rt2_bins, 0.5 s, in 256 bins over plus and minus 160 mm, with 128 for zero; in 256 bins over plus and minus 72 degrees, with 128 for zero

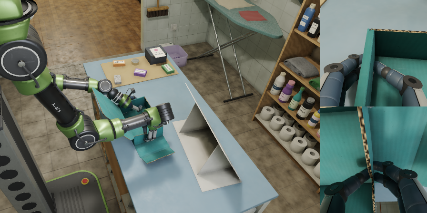R 475 -124 36, -19 -1 -98, 4 -100 0, 0, tips 0 -9 143, 12 5 145, -12 4 145. L 532 105 29, 77 9 -63, 5 -100 -9, 2, tips 0 5 141, 12 -14 147, -12 -13 147. Base. Camera 142 -864 1025, 34 64 -69, 91 -42 6

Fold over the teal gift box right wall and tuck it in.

0 128 128 128 128 128 128 255 128 128 128 128 128 128 128 128 128 128 128 123 128 128 128 255 128 128 128 128 128 128 128 128 128 128 128 128
